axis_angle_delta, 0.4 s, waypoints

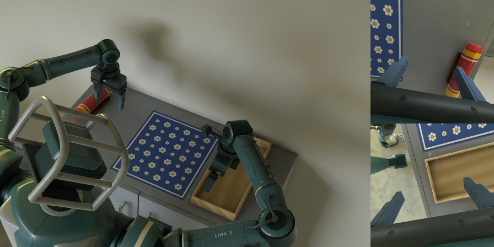R 424 -253 166, 0 18 -98, 100 -1 -1, 110. L 563 192 135, -1 0 -100, 8 100 0, 85. Base. Camera -602 -533 1483, 64 25 -73, 43 -90 7

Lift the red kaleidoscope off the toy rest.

right position: 0.0 0.0 0.0
left position: 6.0 10.6 -3.8; rotation: 0.34 -0.02 -0.94 1.7; gripper: 8.0
base: 0.0 0.0 0.0
